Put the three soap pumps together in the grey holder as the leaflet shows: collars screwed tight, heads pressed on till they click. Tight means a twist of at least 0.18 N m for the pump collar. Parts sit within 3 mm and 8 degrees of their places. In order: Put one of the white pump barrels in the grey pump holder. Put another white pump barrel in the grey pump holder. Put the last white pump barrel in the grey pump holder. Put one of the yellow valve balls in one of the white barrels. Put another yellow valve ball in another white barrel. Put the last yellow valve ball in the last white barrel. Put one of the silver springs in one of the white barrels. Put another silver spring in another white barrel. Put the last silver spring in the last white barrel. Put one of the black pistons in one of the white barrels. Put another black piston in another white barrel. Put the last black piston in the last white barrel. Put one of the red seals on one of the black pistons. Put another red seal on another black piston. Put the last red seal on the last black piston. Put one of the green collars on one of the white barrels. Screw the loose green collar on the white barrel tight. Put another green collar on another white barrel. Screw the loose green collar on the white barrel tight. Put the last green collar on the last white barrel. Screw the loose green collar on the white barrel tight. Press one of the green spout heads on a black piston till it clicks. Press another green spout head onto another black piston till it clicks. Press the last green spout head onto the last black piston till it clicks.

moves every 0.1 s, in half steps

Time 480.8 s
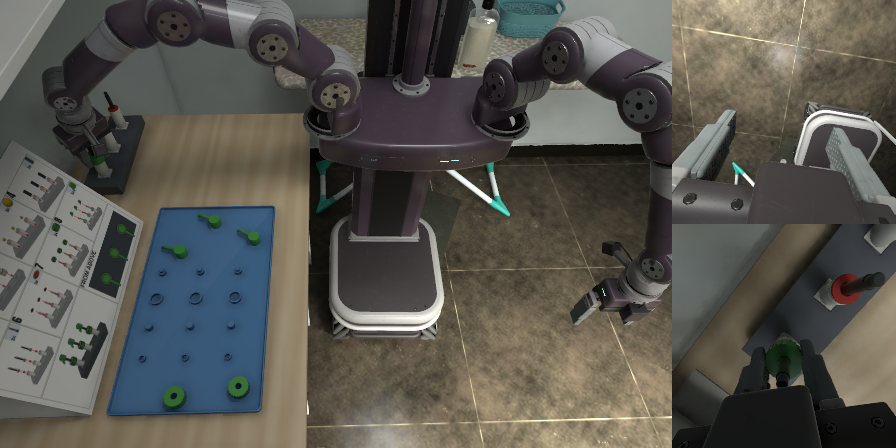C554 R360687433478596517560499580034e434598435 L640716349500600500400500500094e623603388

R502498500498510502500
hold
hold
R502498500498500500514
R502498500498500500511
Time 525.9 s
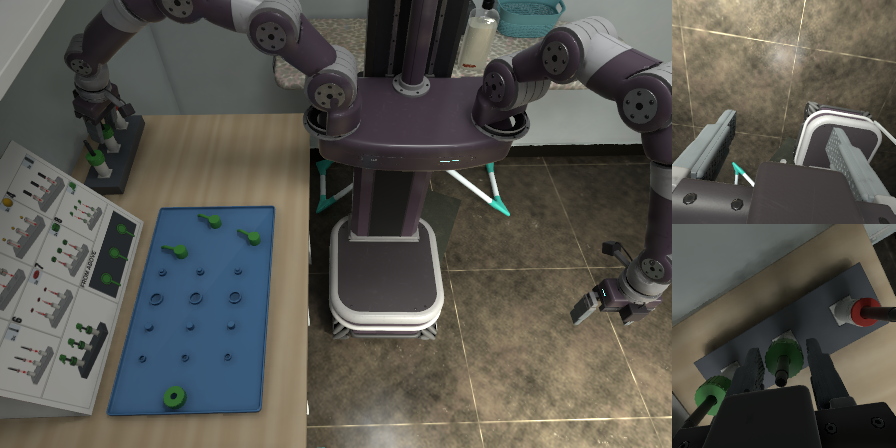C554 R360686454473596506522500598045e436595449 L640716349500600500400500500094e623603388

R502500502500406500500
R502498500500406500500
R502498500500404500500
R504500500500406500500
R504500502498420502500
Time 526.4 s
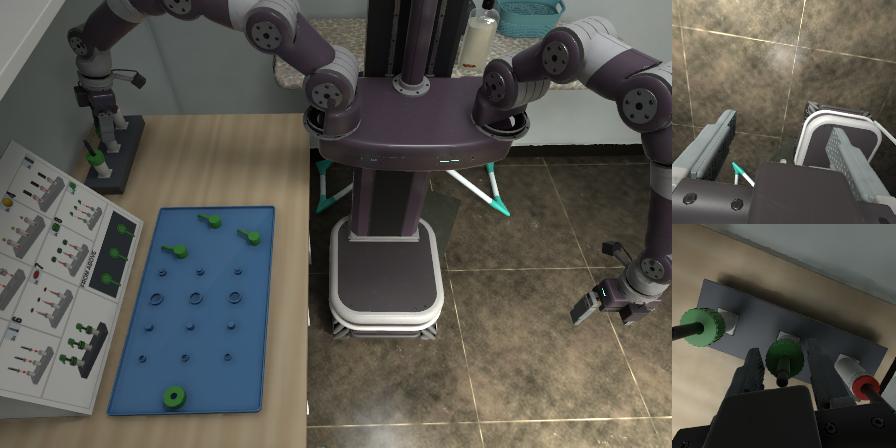C554 R360686454479596483438500579045e434597455 L640716349500600500400500500094e623603388

R504500502498436502483
R504500502500464500500
R502500502500488500500
hold
R504500502500504500500
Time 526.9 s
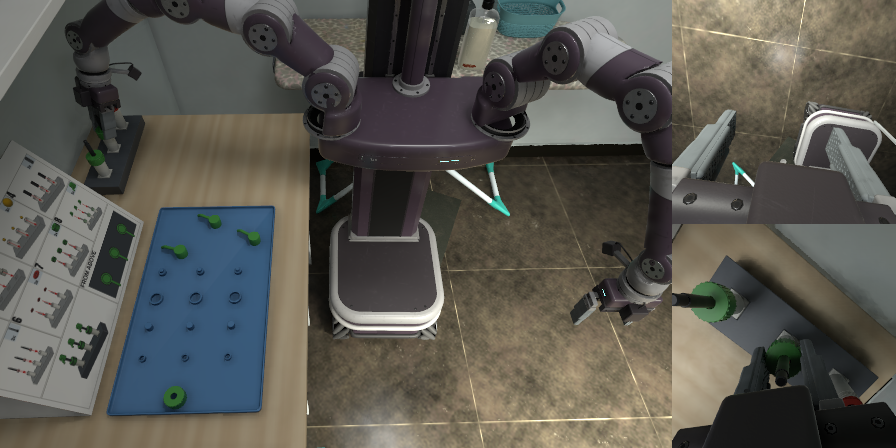C554 R360686454483596478422500563034e433600458 L640716349500600500400500500094e623603388

R502500502500522500493
R502500502500544500504
R502500502500562500500
R502502502500574500500
R502502502500578500500
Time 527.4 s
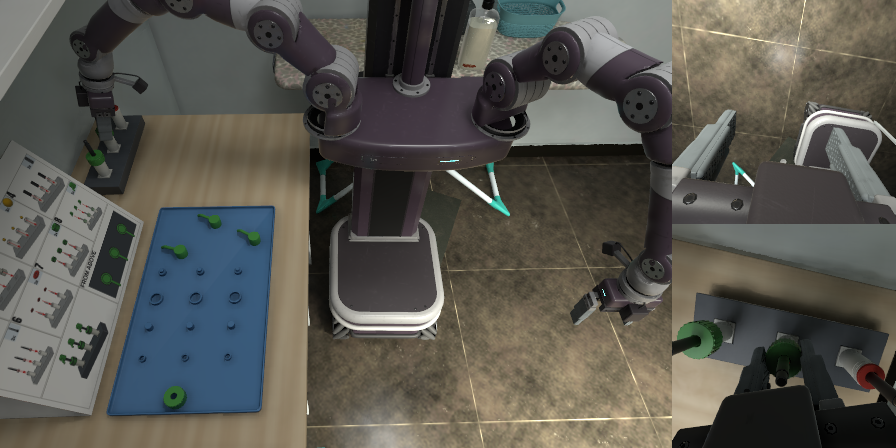C554 R360686454474596491465499593034e435596455 L640716349500600500400500500094e623603388

R502500502500578498500
R502500504498578498500
R504500504498578500500
R504500502498580500500
R504500502500580500500
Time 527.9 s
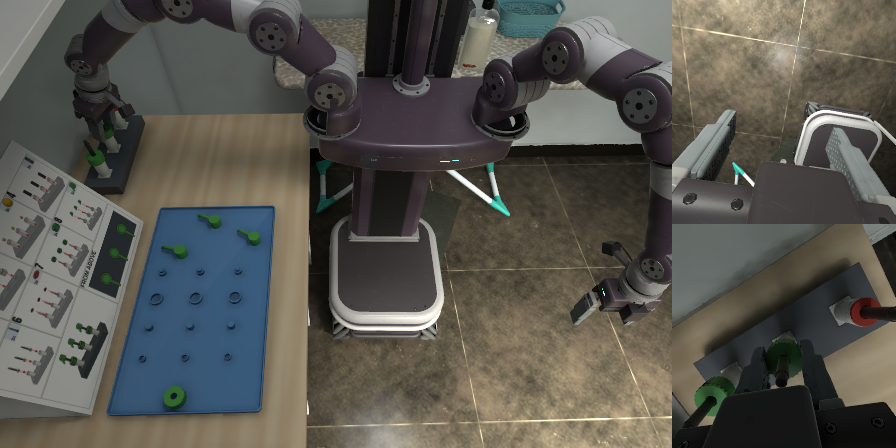C554 R360686454474596508531500595034e436595449 L640716349500600500400500500094e623603388

R504500502500578500500
R504500504498578500500
R504500504498568500500
R504500502500554502514
R504500502500530502511
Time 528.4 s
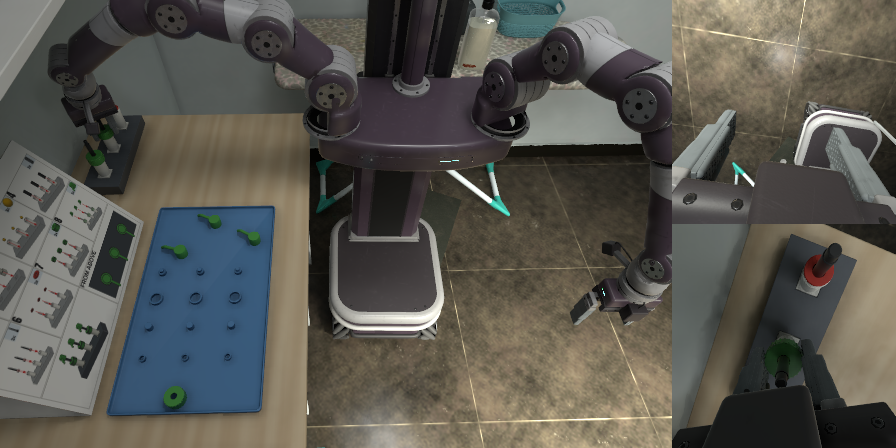C554 R360687454485596523584500554048e432600444 L640716349500600500400500500094e623603388

hold
hold
R502500502500496500500
R502500502500474500500
R502500502500448500507
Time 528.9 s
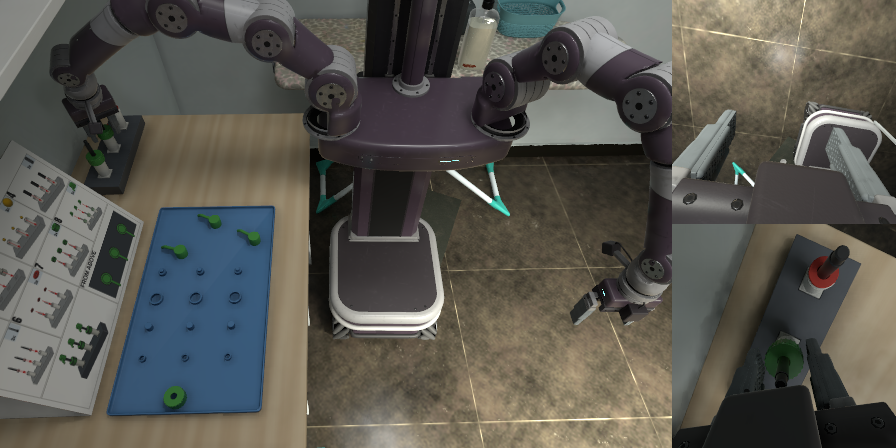C554 R360687454482596521577500564045e432599445 L640716349500600500400500500094e623603388

R502498502500426500500
R502498500500414500500
R502498500498408500500
R502498502498406500500
R502498502500406500500
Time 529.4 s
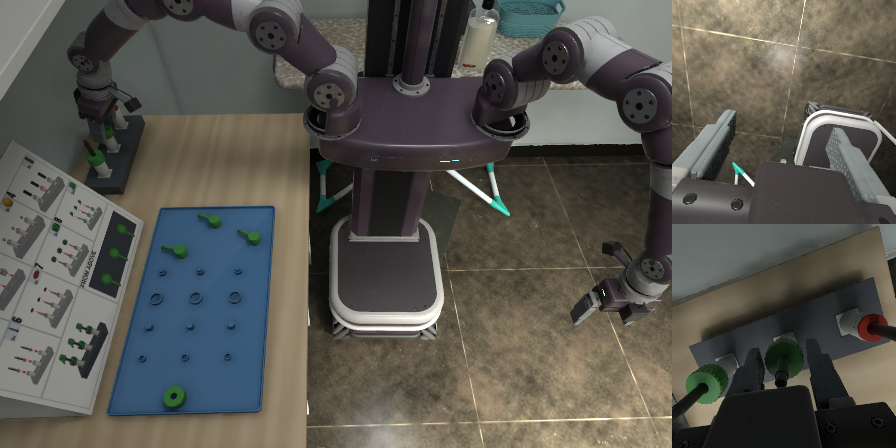C554 R360687454473596501504500600045e436595450 L640716349500600500400500500094e623603388

R502498502500406500500
R502500500500406500500
R504500500500408500500
R504500502500418502500
R504500502498436500483
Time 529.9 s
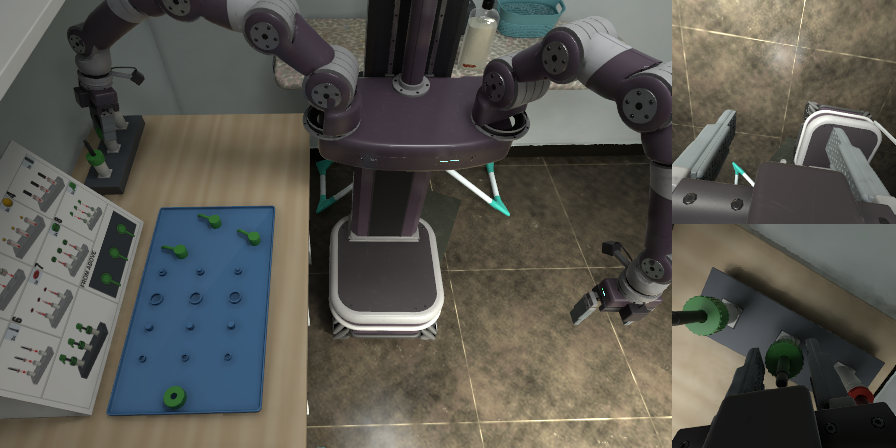C554 R360687454481596481429500570045e434599456 L640716349500600500400500500094e623603388

R504498502498464500500
hold
hold
R502500502500500500500
R502500502500500500493
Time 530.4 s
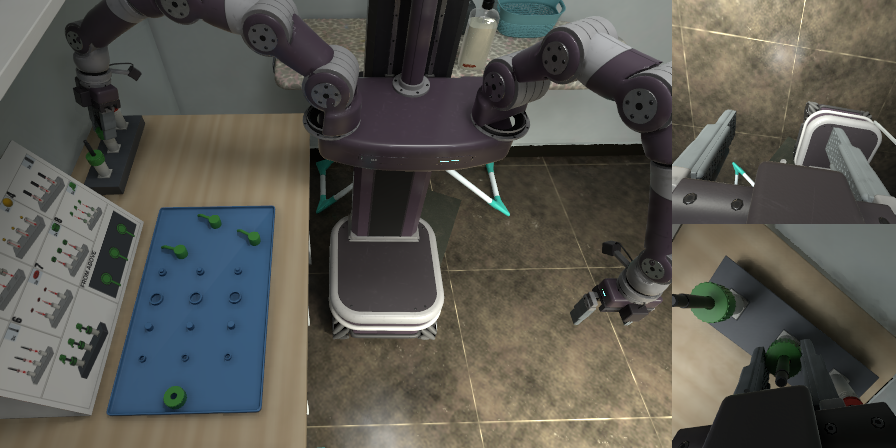C554 R360686454483596478422500563034e432601458 L640716349500600500400500500094e623603388

hold
hold
R502500502500522500500
R502500502500546500500
R504500502500562500500
R504500502500572500500
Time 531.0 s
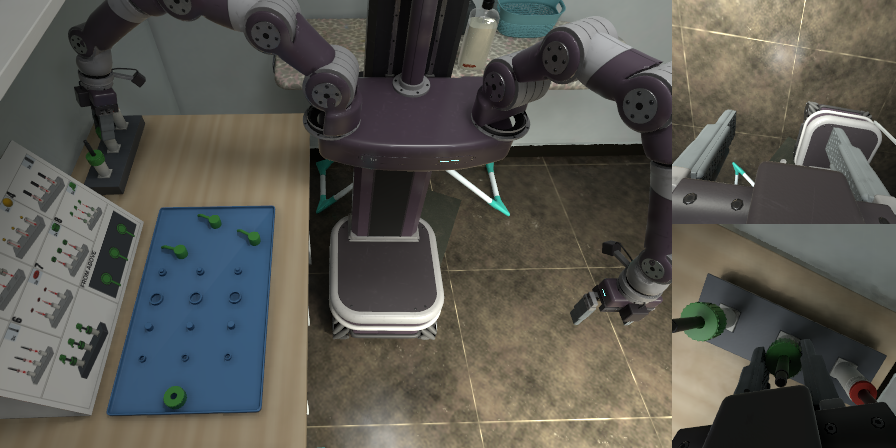C554 R360687454477596485445500583034e434597456 L640716349500600500400500500094e623603388

R502500502500578500500
R502500504498578498500
R502500504498578500500
R502500502500580500500
R502500502498580500500
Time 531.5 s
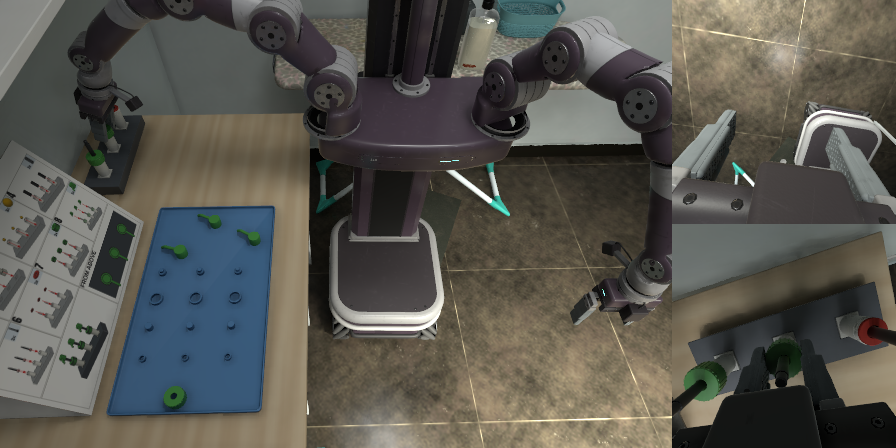C554 R360687454473596505516500599034e436595450 L640716349500600500400500500094e623603388

R502500502498578500500
R502500502500578500500
R504500502500578502500
R504500502498568502500
R504500504498554502514
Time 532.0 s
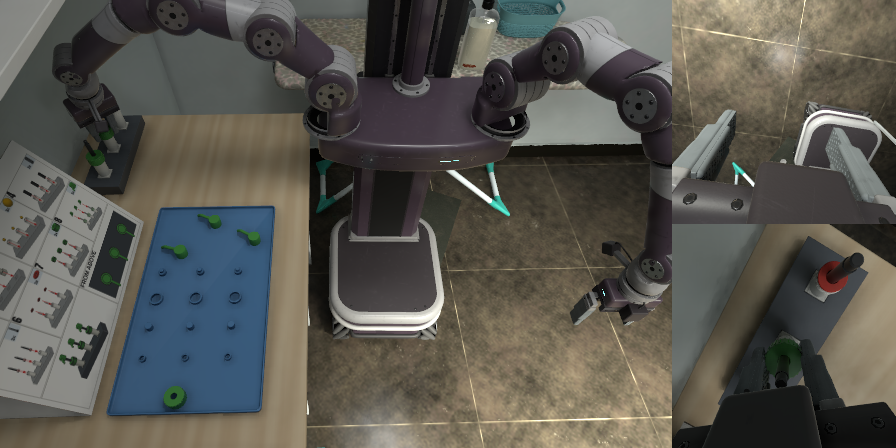C554 R360687454483596522577500564034e433599445 L640716349500600500400500500094e623603388

R502500502500530502511
hold
R504500502498500500500
R504500502498496500500
R502500502500474500500
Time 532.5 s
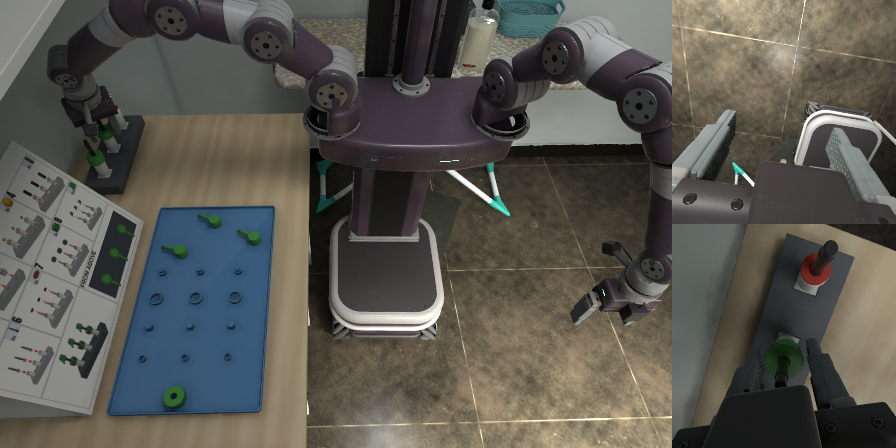C554 R360687454485596523584500554045e432600444 L640716349500600500400500500094e623603388

R502498502500448500500
R504498502500426500500
R502498500500414500500
R502500502498408500500
R502500502498406500500
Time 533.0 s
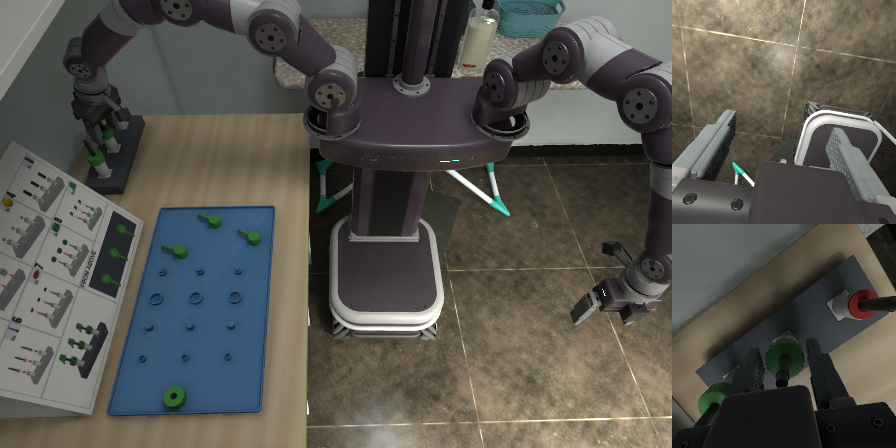C554 R360687454474596508530500595045e435595449 L640716349500600500400500500094e623603388

R502498502500406500500
R502498502500406500500
R502500500500404500500
R504500500500406500500
R504498502498420502500
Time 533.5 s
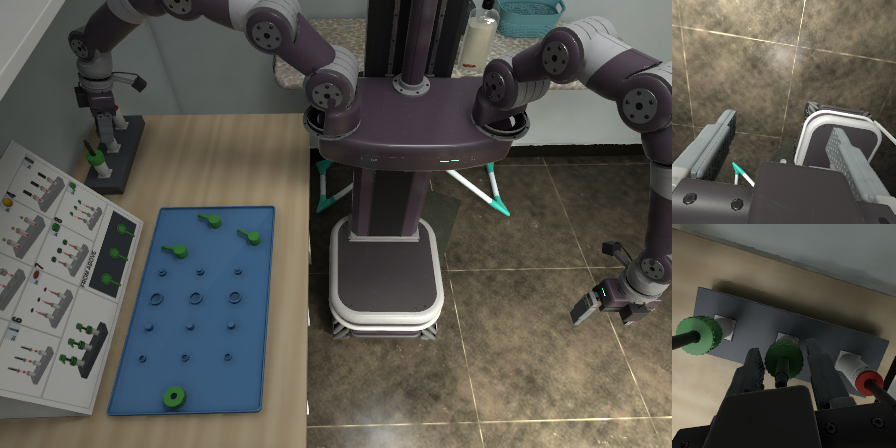C554 R360687454478596485444500583045e434598456 L640716349500600500400500500094e623603388

R504498502498436502483
R504500502500464500500
hold
R504502500500498500500
R502502500500504500500
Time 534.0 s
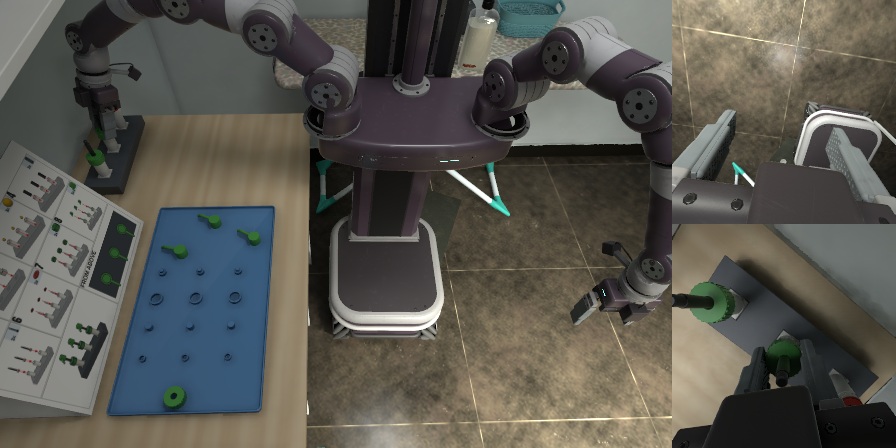C554 R360687454483596479422500563034e432600458 L640716349500600500400500500094e623603388

R502502502500522500493
R502502502500544500504
R502502502500562500500
R502502502500574498500
R502502504498578498500
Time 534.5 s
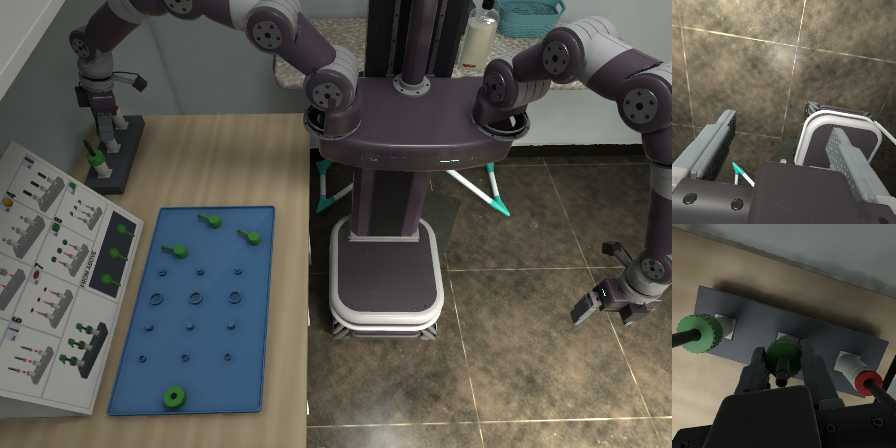C554 R359687454475596489458499591034e435596454 L640716349500600500400500500094e623603388

R504502502498578500500
R504502502498578500500
R502502502498578500500
R502502502498578500500
R502502502498580500500
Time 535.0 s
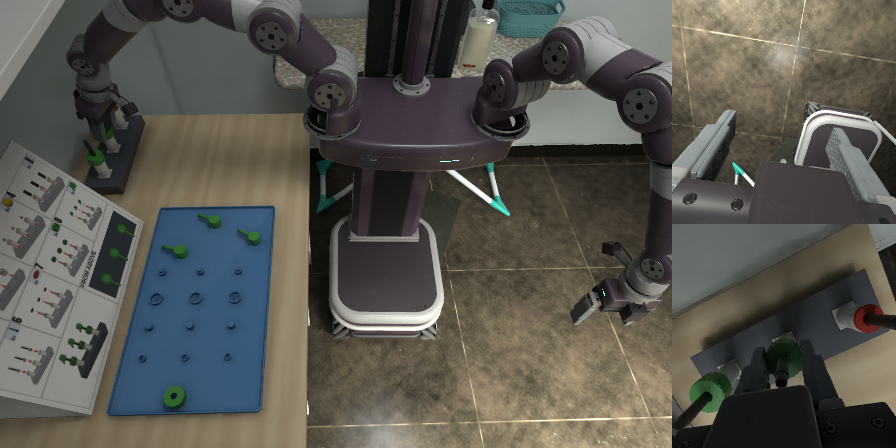C554 R360687454473596509531500595034e435595448 L640716349500600500400500500094e623603388

R502502502498580500500
R504502502498576500500
R504502502498566500500
R504502502498554502514
R504502502500530502511
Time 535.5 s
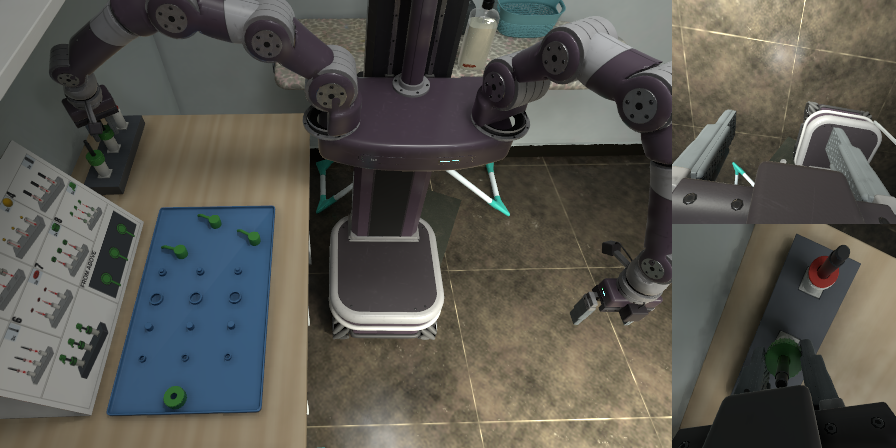C554 R360687454485596523583500556045e432600444 L640716349500600500400500500094e623603388

R502500502500510500500
hold
R502498502498496500500
R502498502498474500500
R502500502500448500500
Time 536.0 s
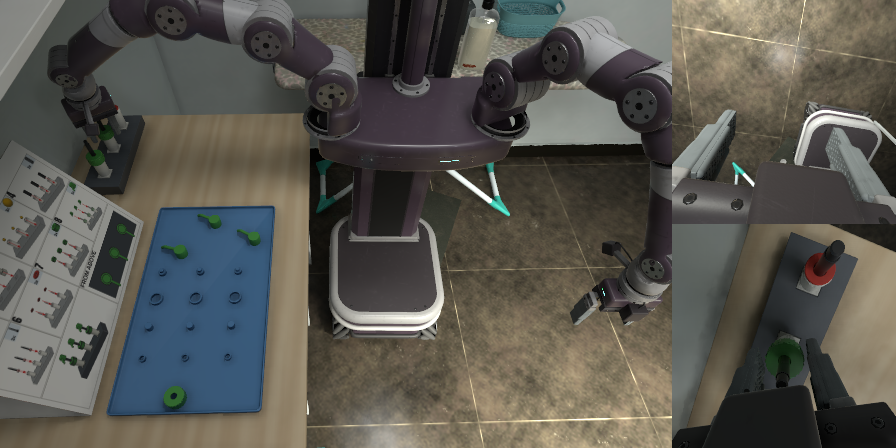C554 R360687454484596522581500559045e432600444 L640716349500600500400500500094e623603388

R502500502500426502500
R502498502498412502500
R504498502500406500500
R504498500500406500500
R502500500500406500500
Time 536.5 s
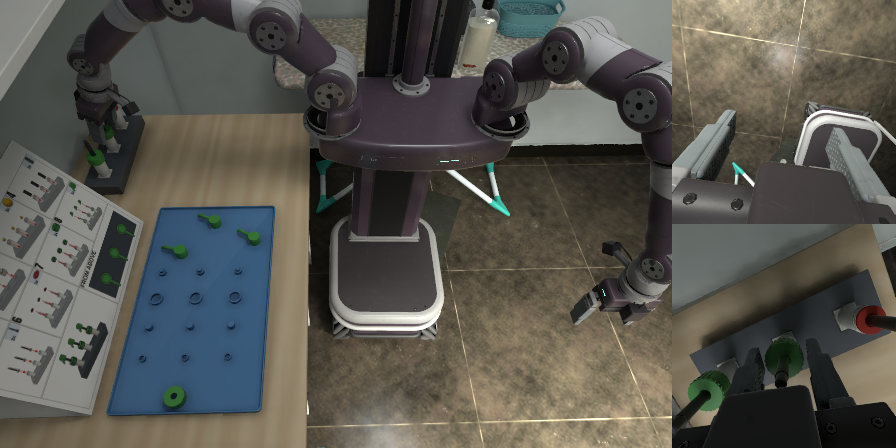C554 R360687454473596503513500599045e436595450 L640716349500600500400500500094e623603388

R502500502500406500500
R502500502500406500500
R502498502500408500500
R504498500500418500500
R504500500500436500483
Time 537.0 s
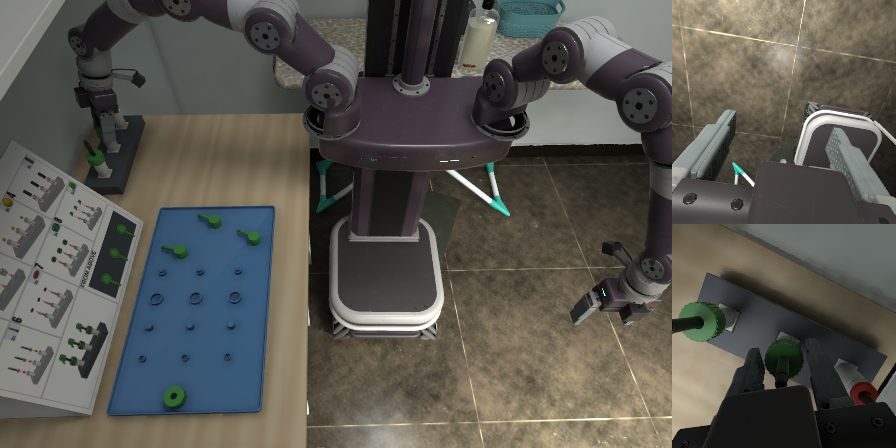C554 R360687453480596482433500574045e433599456 L640716349500600500400500500094e623603388

R504500502498464500500
hold
hold
R502500502500504500500
R502500502500520500493
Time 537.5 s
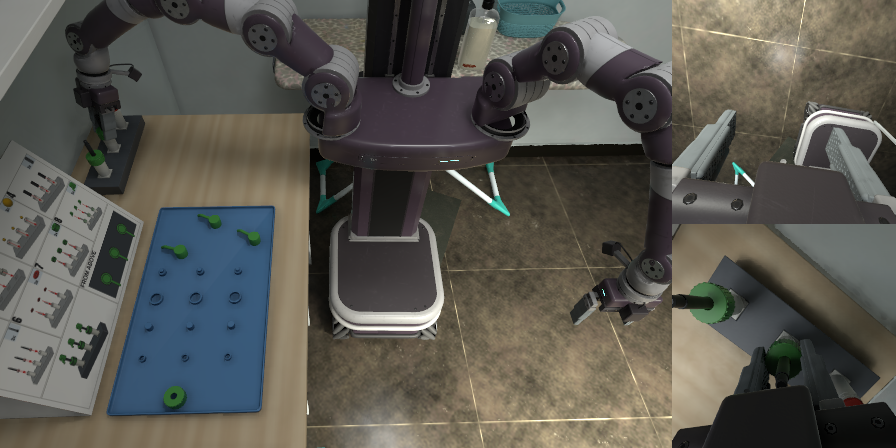C554 R360687454483596478423500564034e432601458 L640716349500600500400500500094e623603388

R502500502500542500504
R504500502500560500500
R504500502500572500500
R502500502500576500500
R502500502498576498500
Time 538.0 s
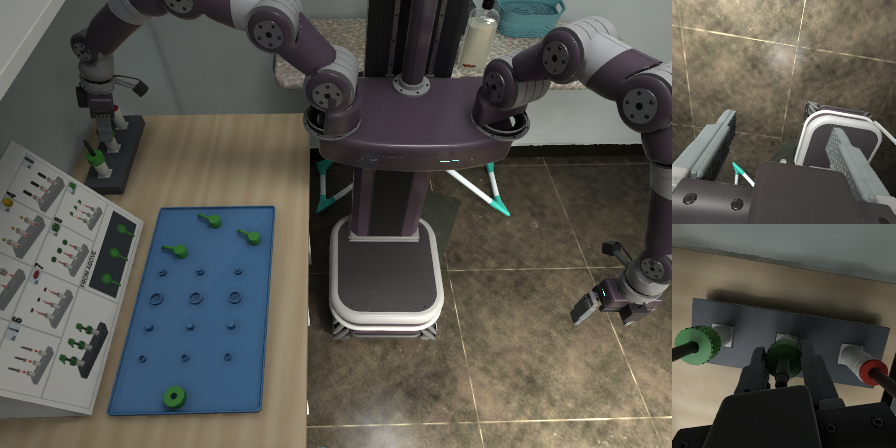C554 R360687454473596492470499595034e436596453 L640716349500600500400500500094e623603388

R502500502498576500500
R504500502500576500500
R504500502498576500500
R504500502498576500500
R502500504498568500500
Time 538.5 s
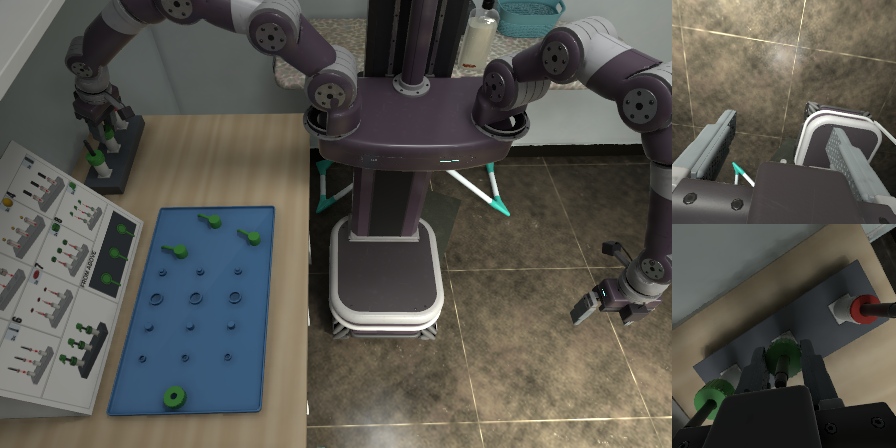C554 R360687454474596510533500594034e435596448 L640716349500600500400500500094e623603388

R502500504498554500500
R504500502500532500500
hold
R504500502
hold
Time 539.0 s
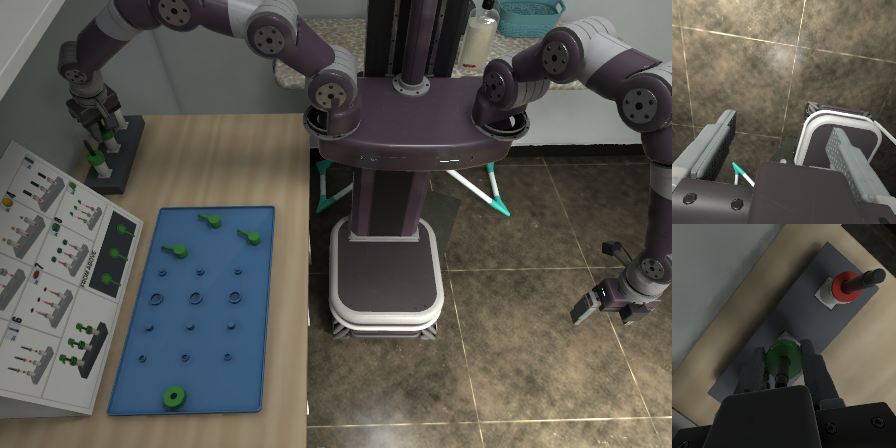C554 R359687454478596517561500579034e434597446 L640716349500600500400500500094e623603388

R504500502498504500500
R504500502498514500500
R504500502500520500500
R502500502500514500500
hold
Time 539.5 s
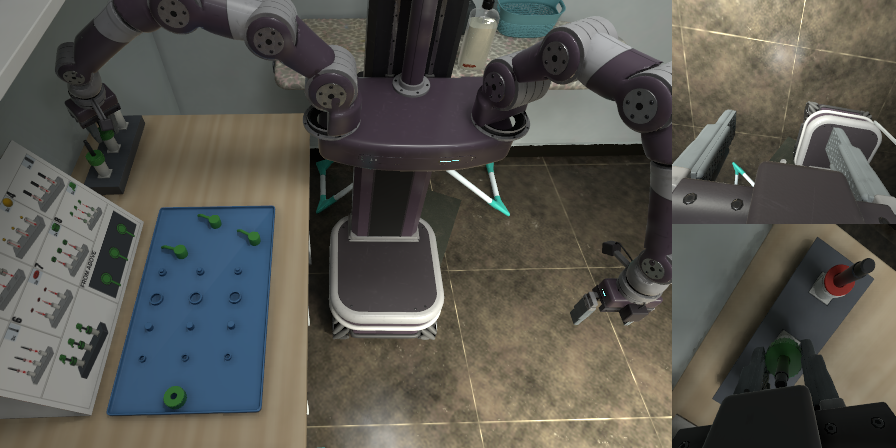C554 R360687454480596519568500573034e433598445 L640716349500600500400500500094e623603388

hold
R502500502500516500500
R502500502500528502500
R502500502500520502500
hold
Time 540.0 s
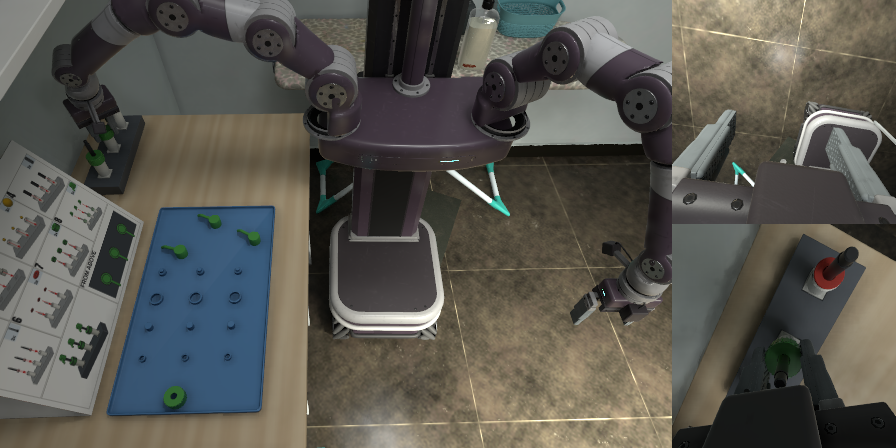C554 R360687454482596521577500564034e433599445 L640716349500600500400500500094e623603388

hold
R502500504500502500514
hold
hold
hold
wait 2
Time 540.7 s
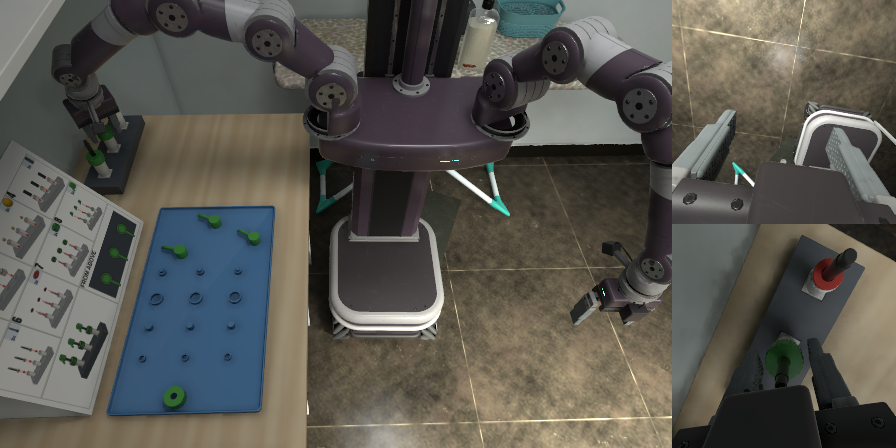C554 R360687454482596522577500563048e433599445 L640716349500600500400500500094e623603388

R504490502
R508482498498498500500
R528476482498494500500
R553474463500490500504
R573472437500478500500
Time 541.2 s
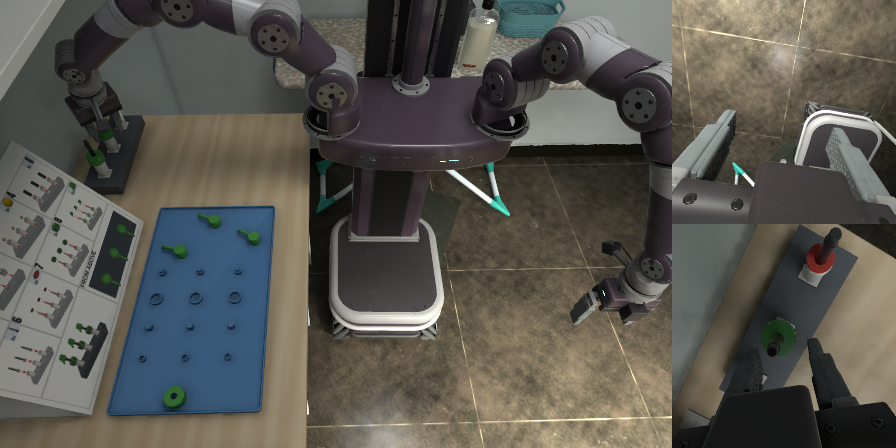C554 R365683450481596520575500567049e438592443 L640716349500600500400500500094e623603388

R583474417500468500500
R584482405500460498500
R578492399500456498500
R570502393498452498500
R566508389498450498500
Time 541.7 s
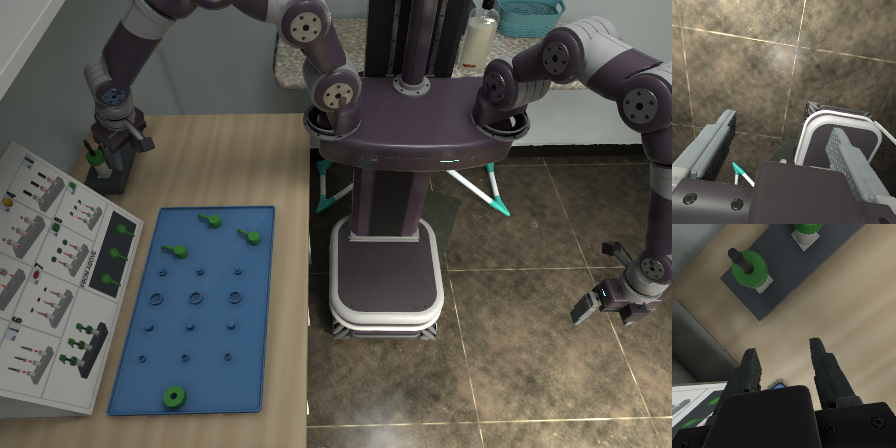C554 R384679426475596514549500587052e454580433 L640716349500600500400500500094e622603388

R562512385500446498500
R556512381498442498500
R550514379498440498500
R548516379498438498500
R548516377498436498500
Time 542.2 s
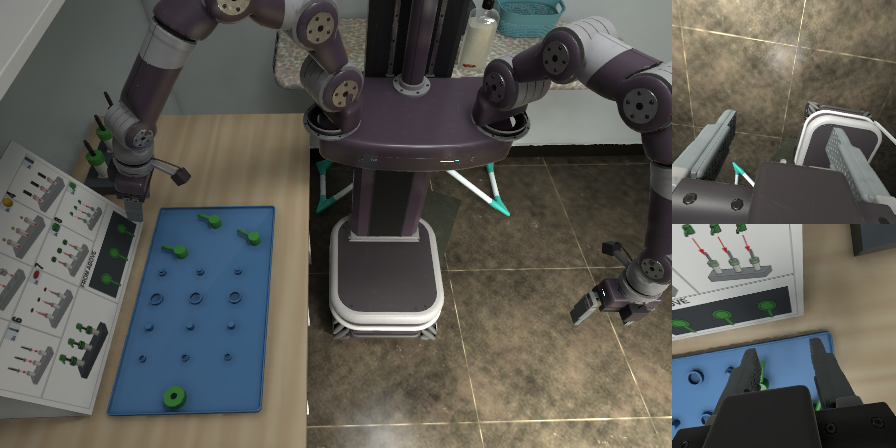C554 R398682394472596500497499600052e460580421 L640716349500600500400500500094e622603388

R546516375498434498500
R546518375498434498500
R548522375498434498500
R550520375498434498500
R548518377498434500500
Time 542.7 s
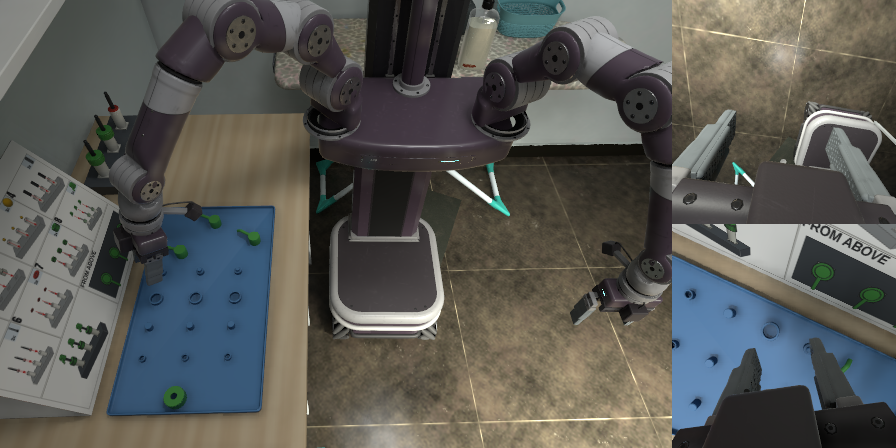C554 R411688356480597484435499576052e461587405 L640716349500600500400500500094e622603388

R548516379498434500500
R552518379498436498500
R552518379498438498500
R550518381498440500500
R546518387498448500500
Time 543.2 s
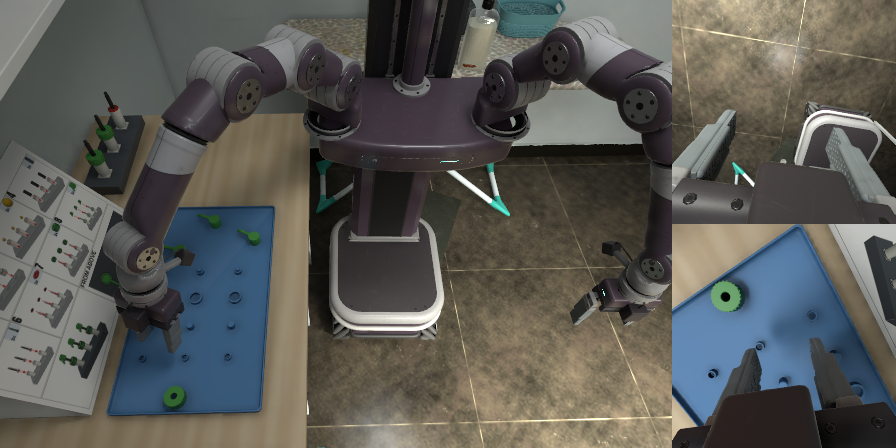C554 R424693322493597476404499527052e462602388 L640716349500600500400500500094e622603388

R542516401498456500500
R533512427496468500500
R525506454496480500500
R514502480498490500500
hold
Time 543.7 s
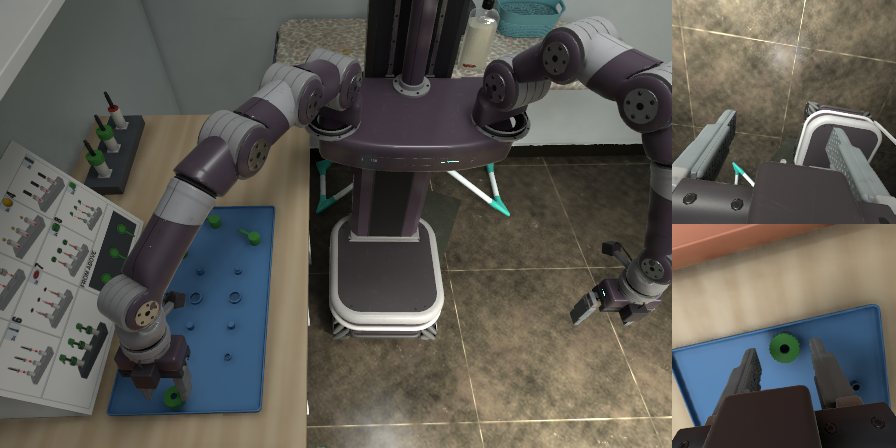C554 R431696304500597475400500501052e463619378 L640716349500600500400500500094e622603388

R504500504
R504498506498500500500
hold
hold
R504516506
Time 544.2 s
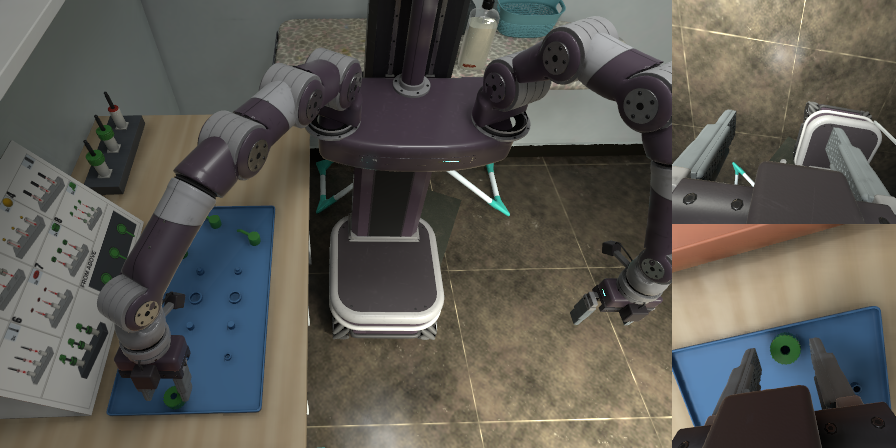C554 R431696303500597474400500501052e463619378 L640716349500600500400500500094e622603388

R504532506
R504532506
R504522506
R506514508
R506510506
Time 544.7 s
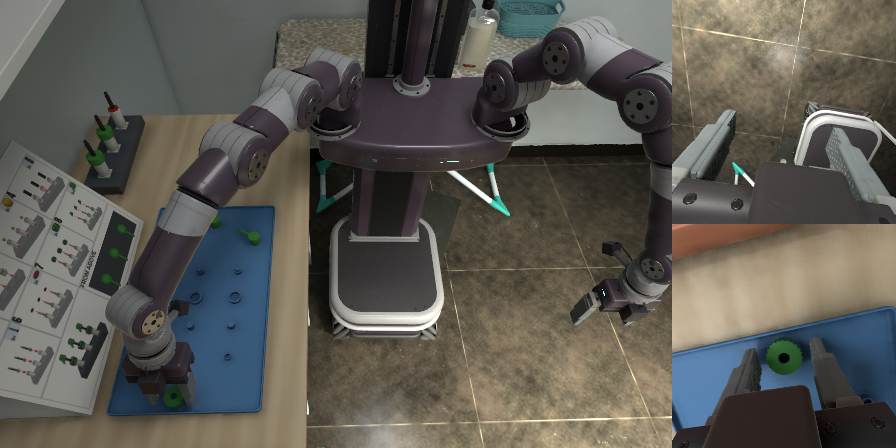C554 R431703304500597475400500501052e463623378 L640716349500600500400500500094e622603388

R504506506
R504504506
hold
hold
R504498506500500500476
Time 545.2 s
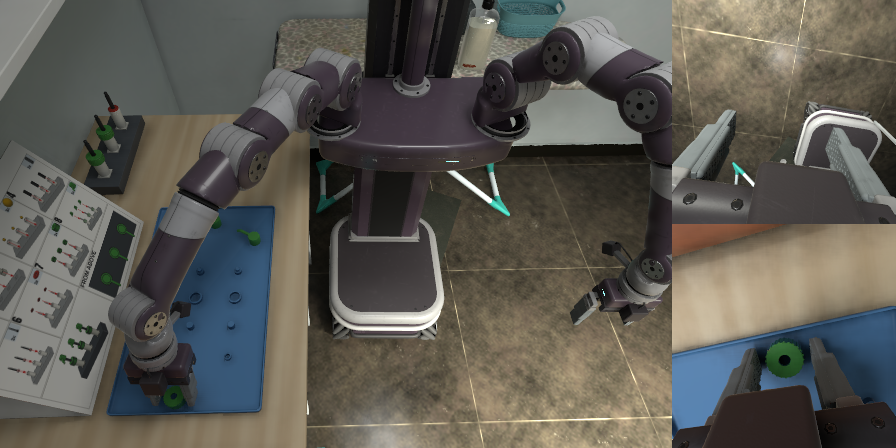C554 R431704303500597474400500501052e463624377 L640716349500600500400500500094e622603388

Re496512494
hold
hold
hold
R504498506500500500493
R504498506500500500504e496510494
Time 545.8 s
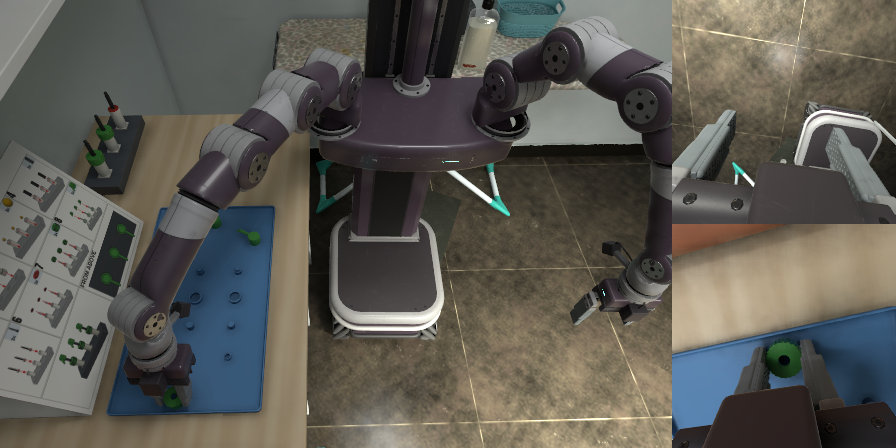C554 R431704303500597475400500501034e463625377 L640716349500600500400500500094e622603388

Re496508494
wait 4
R506498508
R504496510
Re496504496
hold
Re496508494
Re498508494
hold
hold
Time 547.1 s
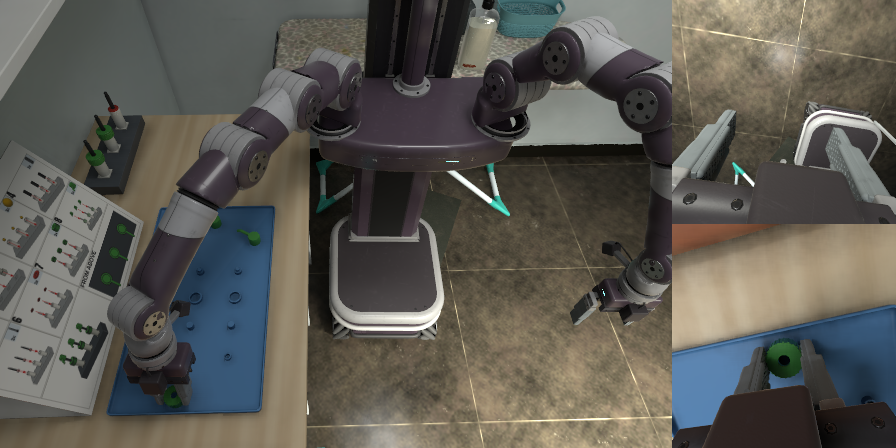C554 R431704304500597475400500501034e463624378 L640716349500600500400500500094e622603388

R506486506
R504476508
R498468522
R489468540498502500500
R475466570496508500500
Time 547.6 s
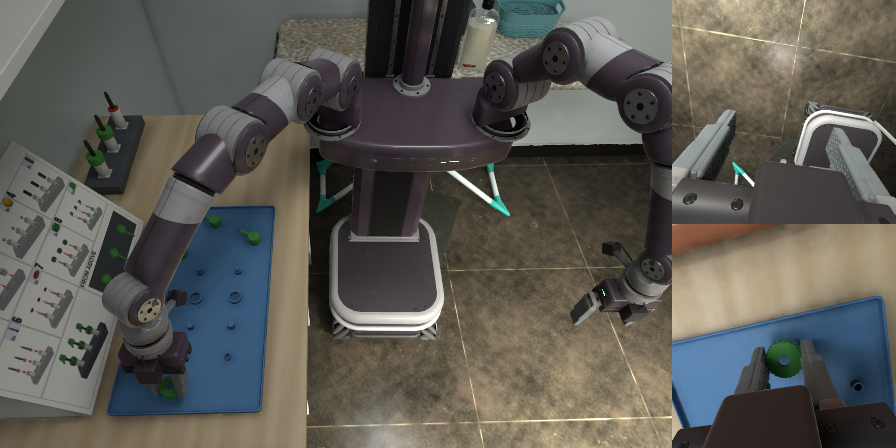C554 R429698307500596473400500502034e462616381 L640716349500600500400500500094e622603388

R464468597498514500500
R456468613498518500500
R452470621496520500500
R450472627496520500500
R450474629496522502500
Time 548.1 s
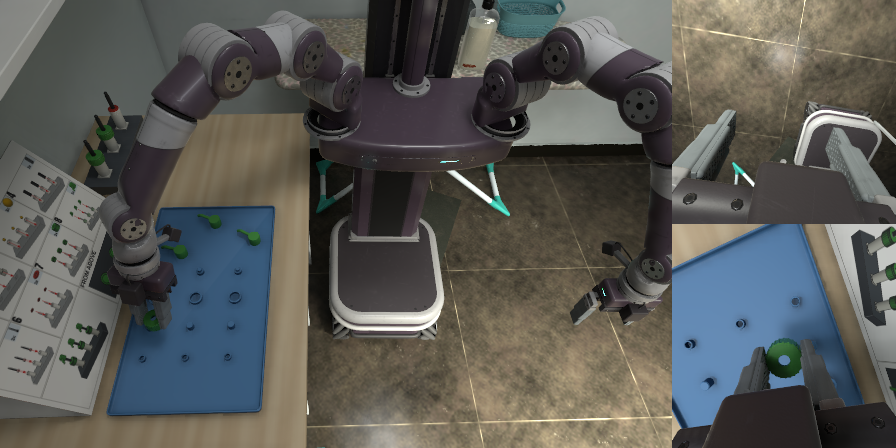C554 R417690337495595469402500518034e458594400 L640716349500600500400500500094e622603388

R448476629496524502500
R446476629496526502500
R446476627496526502500
R446476627496526502500
R446476627496528502500
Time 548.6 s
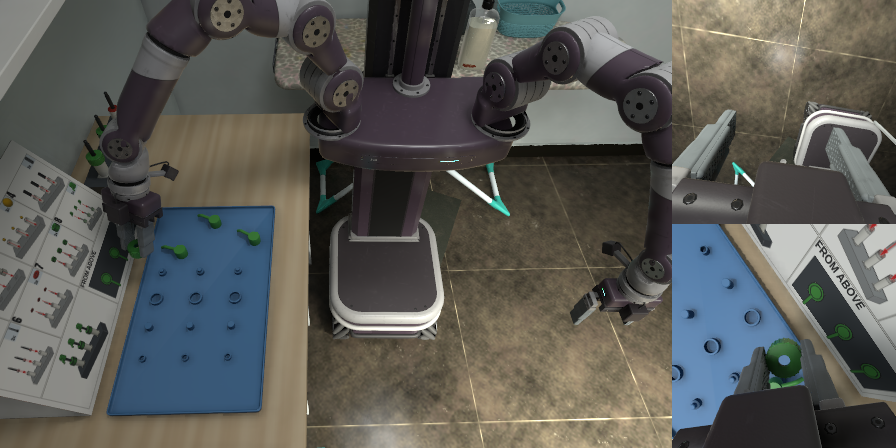C554 R402683372485593466409500541034e457583421 L640716349500600500400500500094e622603388

R446476627496528502500
R446478629496526504500
R444476629496526504500
R446476629496528504500
R446478629496528504500
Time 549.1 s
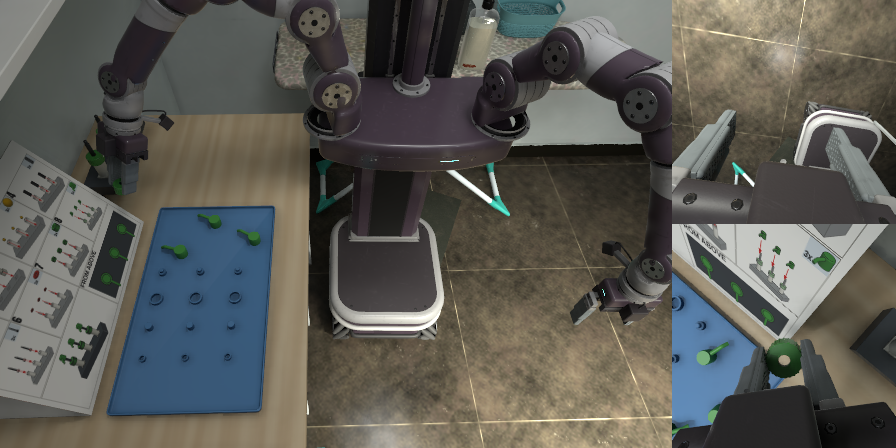C554 R388677403475590466421501561034e456580438 L640716349500600500400500500094e623603388

R448476629498526504500
R446476629498526504500
R446478629498524506500
R448478629498524506500
R448478631498522504500
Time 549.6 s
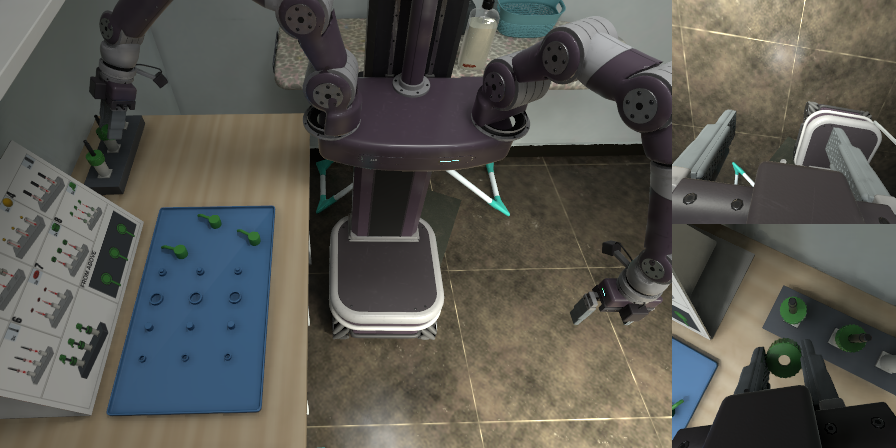C554 R373670441462588470439500579034e453581453 L640716349500600500400500500094e623603388

R450480631498520504500
R452484625498520504500
R456488615500518504500
R467492589500512504500
R479496562500508504500
